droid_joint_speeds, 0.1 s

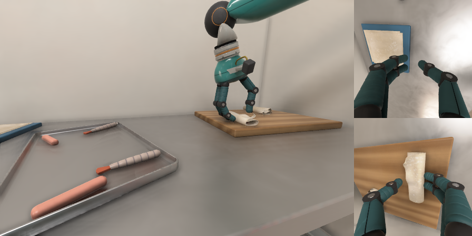R joints 131 76 -105 106 96 -90 -31, 499 -316 897, -3 -32 -95, 9 94 -32, 45, tips 0 -31 146, 12 31 147, -12 31 147. L joints 112 93 -76 114 96 -81 47, 507 311 935, 21 0 -98, -98 1 -21, 21, tips 0 20 145, 12 -19 147, -12 -18 147. Torso joints 383. Base. Head -18 12. Camera 184 -29 960, 93 -30 -21, -31 -95 0

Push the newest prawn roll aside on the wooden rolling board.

[0.00, -0.01, 0.01, 0.04, 0.01, -0.01, 0.04, 0.72, 0.000, 0.000, 0.000, 0.000, 0.000, 0.000, 0.000, 0.000, 0.000, 0.00, 0.00, 0.00, 0.01, 0.00, 0.00, 0.01, 0.83, 0.000, 0.000, 0.000, 0.000, 0.000, 0.000, 0.000, 0.000, 0.000, 0.000, 0.000, 0.000, 0.00, 0.00, 0.00]
